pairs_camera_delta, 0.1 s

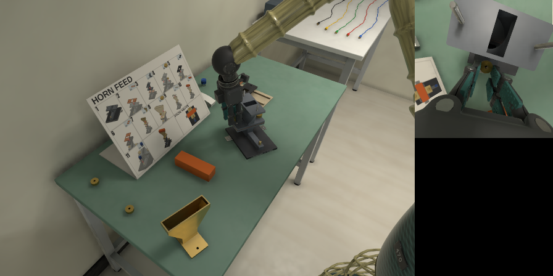R 89 -77 1031, 14 66 74, 41 64 -65, 23. Base. Camera 781, 1 -71 -70

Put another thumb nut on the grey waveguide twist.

position x=+2 y=+1 z=+4 grip=-9 | base forward=+0 left=+0 turn_left=+0.0
